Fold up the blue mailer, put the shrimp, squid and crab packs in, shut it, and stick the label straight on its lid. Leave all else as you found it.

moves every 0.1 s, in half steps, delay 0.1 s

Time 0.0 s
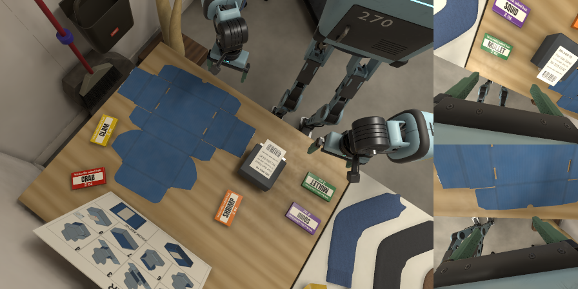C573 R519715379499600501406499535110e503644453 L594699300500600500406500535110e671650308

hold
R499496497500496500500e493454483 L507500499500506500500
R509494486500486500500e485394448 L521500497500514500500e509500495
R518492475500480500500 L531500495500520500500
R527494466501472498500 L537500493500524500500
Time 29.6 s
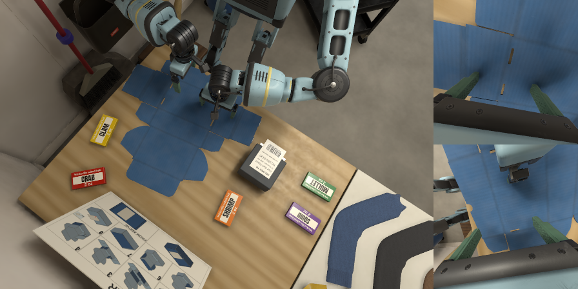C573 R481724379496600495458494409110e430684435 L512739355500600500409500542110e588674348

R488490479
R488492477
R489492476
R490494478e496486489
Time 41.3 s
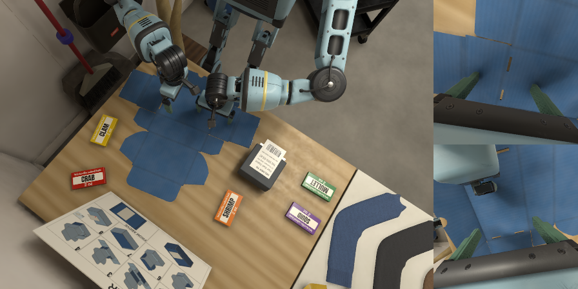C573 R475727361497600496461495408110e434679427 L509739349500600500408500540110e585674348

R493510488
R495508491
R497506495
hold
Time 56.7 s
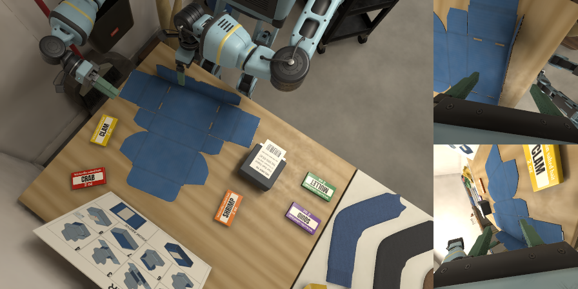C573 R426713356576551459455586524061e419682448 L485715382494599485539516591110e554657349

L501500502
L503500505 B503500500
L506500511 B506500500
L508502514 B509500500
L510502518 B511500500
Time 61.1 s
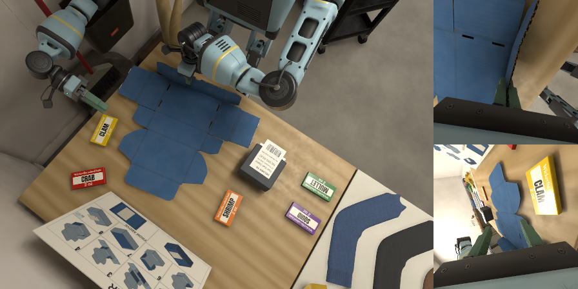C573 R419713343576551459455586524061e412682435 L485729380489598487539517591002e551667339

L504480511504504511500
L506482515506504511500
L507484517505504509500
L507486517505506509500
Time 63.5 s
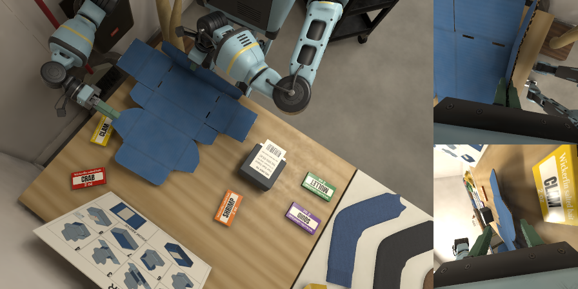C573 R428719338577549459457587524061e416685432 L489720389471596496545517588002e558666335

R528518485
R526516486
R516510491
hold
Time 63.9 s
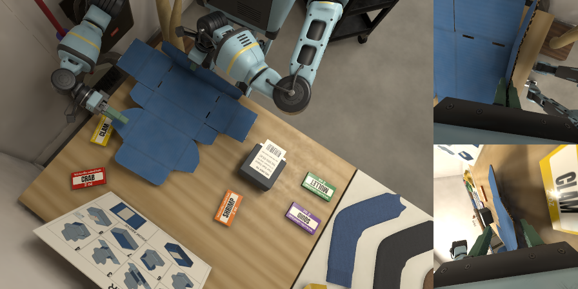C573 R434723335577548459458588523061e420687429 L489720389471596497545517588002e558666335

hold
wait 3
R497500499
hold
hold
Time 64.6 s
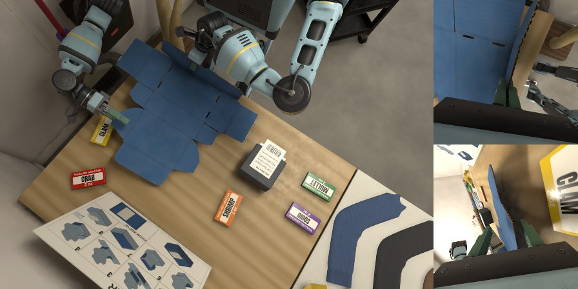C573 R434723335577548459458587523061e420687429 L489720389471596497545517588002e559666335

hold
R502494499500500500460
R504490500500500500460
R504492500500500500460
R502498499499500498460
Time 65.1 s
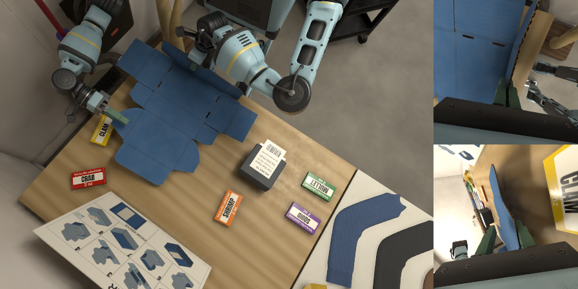C573 R434722335577548459457587523035e420687429 L489720389471596497544517588002e559666335

R500500500499500498472
R500500500 L500500500
hold
hold
hold
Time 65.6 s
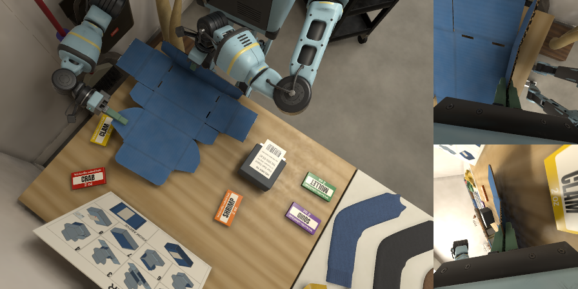C573 R434721334578548458458588523002e420687429 L489720389471596497544517588002e559666335

R500500500496498502500 L498504501499502498500
R500498500491498500500 L498508501497502495500
R501498502485496501500 L496512502496502493500
R499500503482496501500 L495514503496500493500
R500500504478496501500 L496516505495500491500
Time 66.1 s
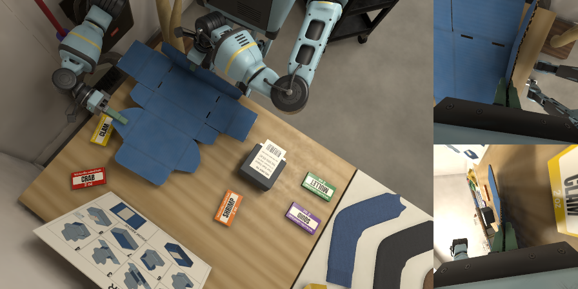C573 R435721334578545457457589516002e420688430 L488721389473596495545517588002e557667336

R501498506476496502500 L495518503494502489500
R499498507474496503500 L495520503494502489500
R500498509473496501500 L495520503494500489500
R501500511473498501500 L496520502492500490500
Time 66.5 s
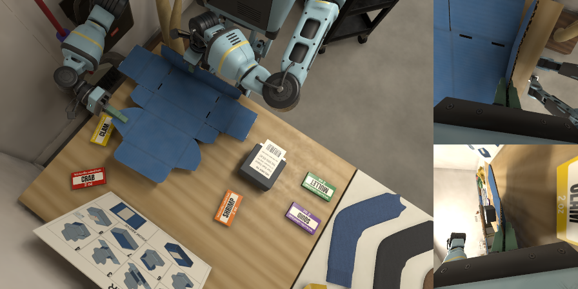C573 R434721336579538451457590499002e421691433 L487725390480598492546517587002e551668338

R502500512476498502500 L496518502492500490500
R502500512478498501500 L494516501494500489500
R502500512478498501500 L496514500495500491500
R502504512482498501500 L497514499494502494500
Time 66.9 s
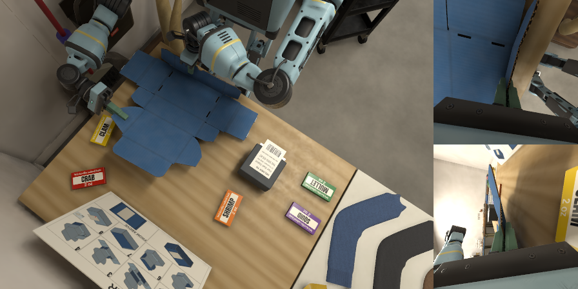C573 R434720338579528446456588482002e423695437 L486729391488599488547516586002e546669341

R503504510485500501500 L496512497495502496500
R504502507 L496506497496500497500
R504502503498498501500
hold
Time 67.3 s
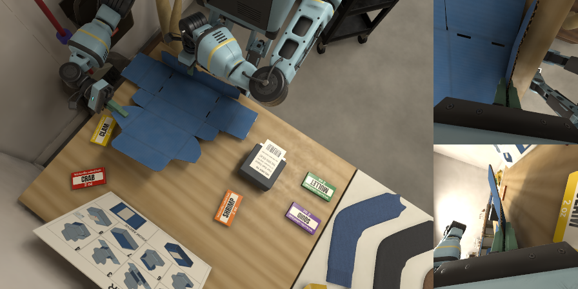C573 R434720340579523443456585472002e424697439 L486732391492599486548516586002e544669343

hold
R504502503 L498502496498500501540
L496502497498500501540
L499502498498500501540
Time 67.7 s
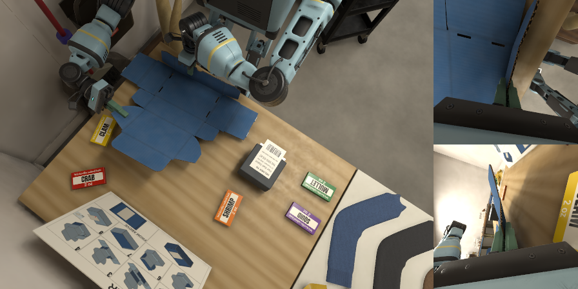C573 R434721340579523443456585472002e424697439 L486732391492599486548516586005e544669343

L500500500500500500540
L500500500500500500540
L500500500500500500540
hold
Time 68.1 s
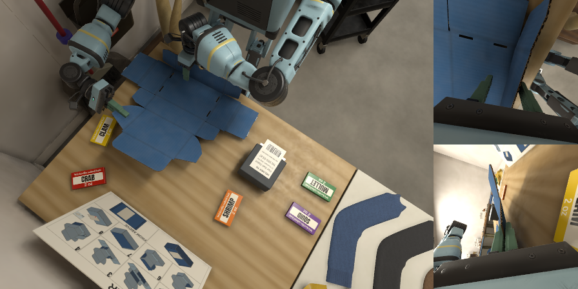C573 R435721340580523444456586473002e424697440 L485732391492599485548517586063e544670343

hold
L501494502
L503470505
L504448507
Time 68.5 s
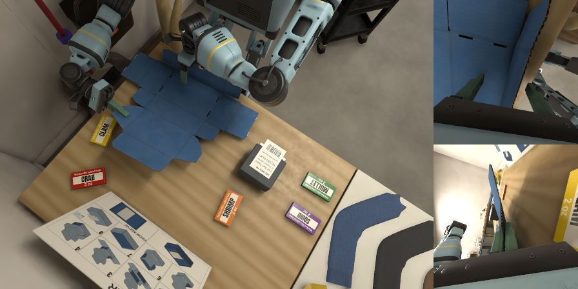C573 R435721340580523444456586473002e424697440 L486732391492599485548517586088e544669343

L506450506502500499500
L506462503
L513468495503500496500e505478488
L518466488504500498500
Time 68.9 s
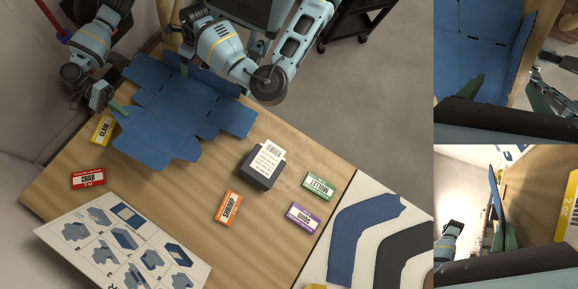C573 R435721340580523444456586473002e424697440 L487721392492599487548516586088e544664341

L527464478504500498500
L536466469504500498500
L545468457504500498500
L553470446504500498500
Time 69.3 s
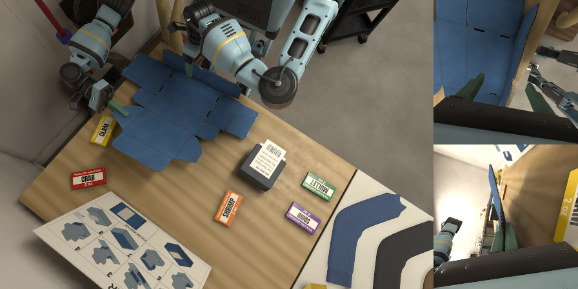C573 R435721340580523444456586473002e424697439 L492714388493599489549513586088e549661337

L561476437503500496500
L567484431503498496500
L571492425504500498500
L572500419504500498500
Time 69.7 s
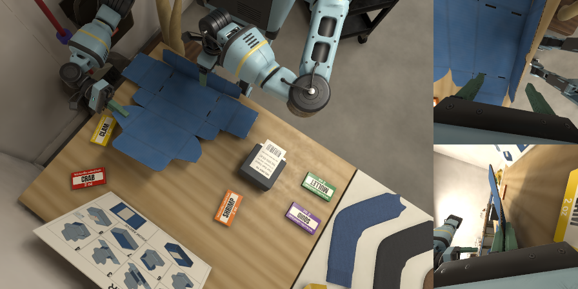C573 R435721340580523444456586473002e424697439 L505709375495599491548510587088e568656329

L570510420504500498500
L566518425505500497500
L561528432e592488509
L556536440503500496500
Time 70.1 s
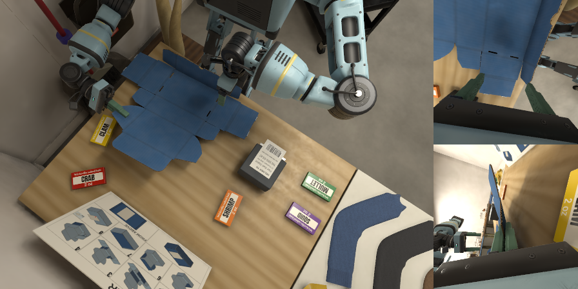C573 R435721340580523444456586473002e424697439 L522711356496600495549506587088e598652329

L546542450503500496500
L537548459
L527552469504500498500
L520554478
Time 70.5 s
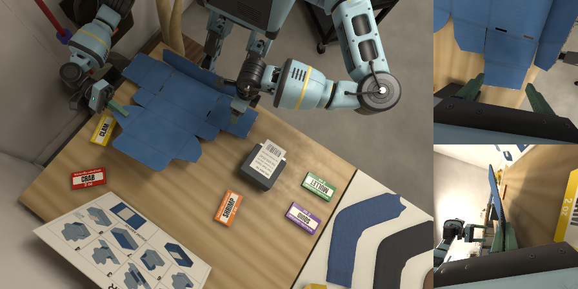C573 R435721340580523444456586473002e424697440 L531720346498600497549504587088e607653331

L512554489504500498500
L506550494
L501540497
L500532500
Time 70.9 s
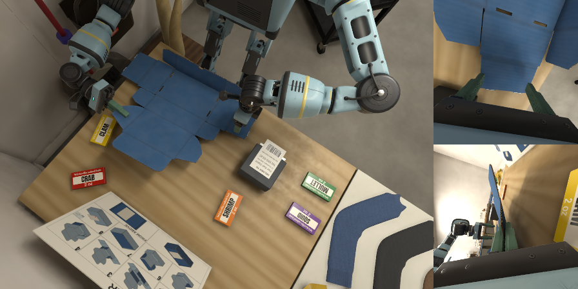C573 R435721340580523444456586473002e424697440 L534732343500600499549501587088e608659333

L500526500
L500524500
L501522502
L503518501502498499500
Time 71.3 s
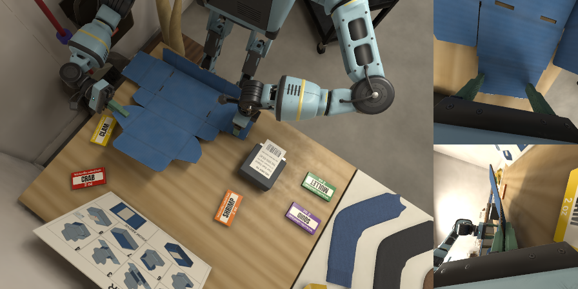C573 R435721340580523445456586473002e424697439 L534737343499600499549501587088e608660333

L503516501
L503514501
L503514501
hold
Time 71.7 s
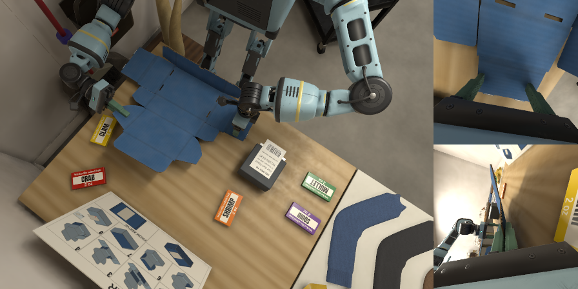C573 R435721340580524445456586473002e424697439 L533739343499600500549500587088e607661334

hold
R502492508492502502500
R507486517486502503500
R511482519484500504500
R511476517480498504500e498510529
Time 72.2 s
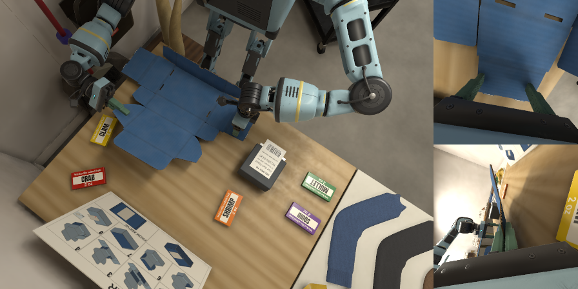C573 R435720342579522444454583469002e424699442 L533739343499600500550500587088e607661334

R514474517476496506500 L502514499
R515472519474496507500
R517472523473496508500
R518474524471496509500
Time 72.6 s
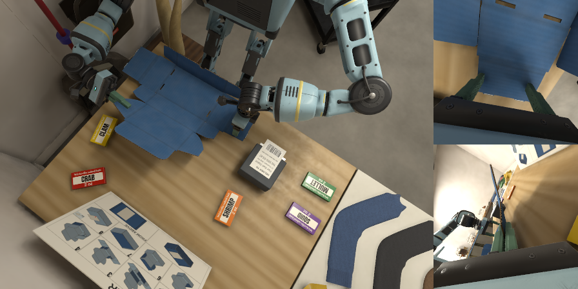C573 R437714346580517442451574455002e424701448 L533739343500600500550500586088e607661334

R519474526473494508500
R520474528473494508500
R520478528473494508500
R519482531473494508500
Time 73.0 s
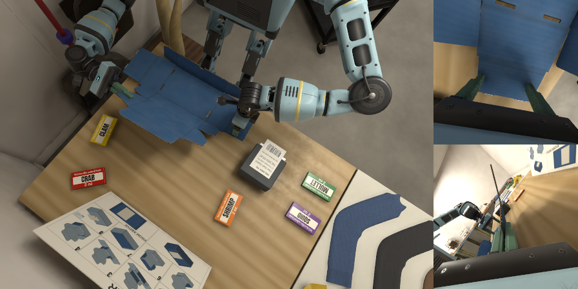C573 R441708352580511441446557437002e426704456 L533739343500600500550500586088e607661334

R519482531473492508500
R522484531474492510500
R522486531474492510500
R520488532474492510500
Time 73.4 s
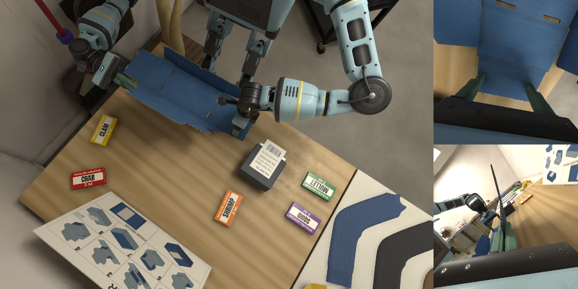C573 R444705358582506443446540426002e428706460 L533739343500600500550500586088e607661334

R521490534474492510500
R523494533474492512500
R523496533474492512500
R524498535474492512500
